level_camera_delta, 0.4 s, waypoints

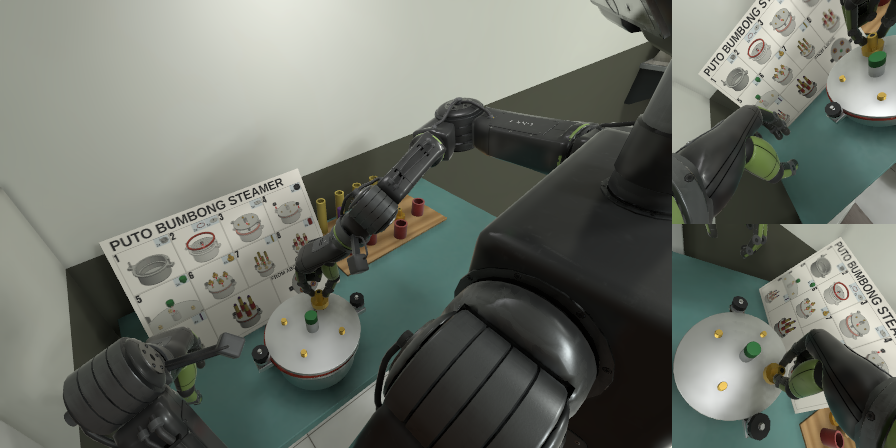R -64 524 448, 0 100 0, -99 0 12, 3, tips 15 35 124, 15 61 125, 7 44 69, -10 42 62, -21 40 56. L -246 498 260, 0 100 0, 35 0 -94, 41, tips 15 -19 124, 23 -75 125, 6 -75 125, -10 -40 66, -22 -39 60. Base. Camera 1470, -4 62 78, 100 6 0

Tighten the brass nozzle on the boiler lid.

R500500500500500500507t491496500i509503500m500500499r500500500l501500499 L500500500500500500501t500500500i500501500m500500500r500500500l500500500 B500500500
